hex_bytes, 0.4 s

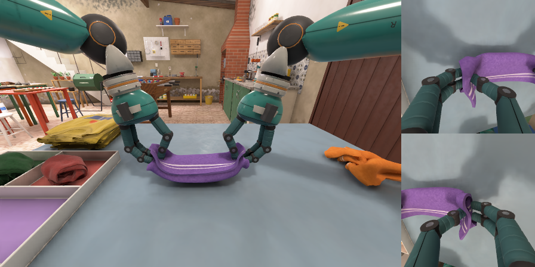R 92 184 287, -26 97 0, 97 26 0, 6, tips 0 -11 143, 12 12 146, -12 12 145. L -104 182 285, 26 96 0, 96 -26 0, 5, tips 0 11 144, 12 -11 145, -12 -11 145. Base. Head 0 24. Camera 252, 0 41 91, 100 0 0

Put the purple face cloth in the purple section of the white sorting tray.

7917516C5800800800FFF8008008008008008008008008007917F1696800800800FED800800800800800800800800800800800800800800
